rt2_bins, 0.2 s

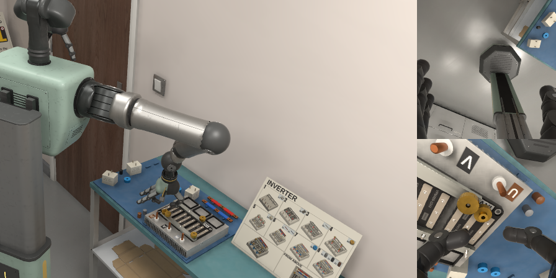R 287 -382 102, 15 8 -99, -23 97 4, 35, tips 0 -28 129, 23 101 131, 0 26 131, -23 101 131. L 437 209 547, 0 0 -100, 0 -100 0, 126, tips 0 76 145, 23 -74 147, 0 -74 147, -23 -74 147. Base. Camera -1084 -878 1239, 84 22 -49, 33 -93 14

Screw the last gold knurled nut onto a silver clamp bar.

0 128 127 119 128 128 128 181 128 128 128 128 128 128 128 128 128 128 128 128 128 128 128 128 128 128 0 128 128 128 128 128 128 128 128 128 128 128 128 128 128 128
